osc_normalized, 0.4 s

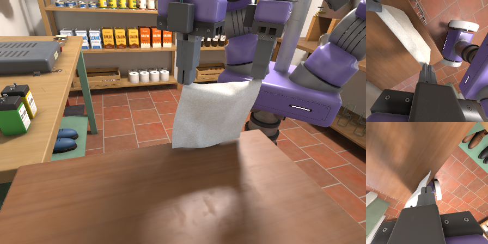R 508 -140 1003, 0 0 -100, 1 -100 0, 1. L 400 -33 1002, 0 0 -100, -100 0 0, 0. Camera 835 11 1137, -76 -35 -54, -45 89 6

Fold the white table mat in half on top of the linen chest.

[0.204, 0.215, -0.213, 0.002, 0.001, -0.014, 1.00, 0.211, 0.225, -0.213, -0.001, 0.000, -0.013, 1.00]
